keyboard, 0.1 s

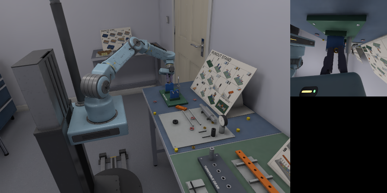R 133 539 1234, -5 68 -73, 95 26 17, 13. Base. Camera 611, -4 46 89, 100 8 0

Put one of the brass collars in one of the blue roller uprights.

> x6
